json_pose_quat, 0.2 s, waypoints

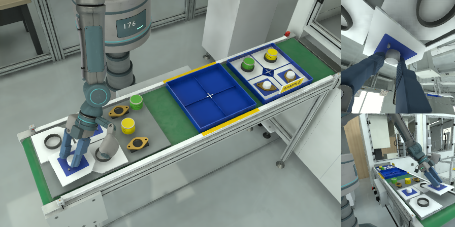R 566 -491 79, 22 -57 -79, 95 32 3, 33. Camera 1166 -608 1030, -48 40 -78, 60 80 4
{"arm": {"position": [0.566, -0.491, 0.079], "rotation": [0.269, 0.557, 0.766, -0.173], "gripper": 0.033}}

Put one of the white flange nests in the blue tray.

{"arm": {"position": [0.572, -0.440, 0.091], "rotation": [0.279, 0.507, 0.800, -0.156], "gripper": 0.020}}
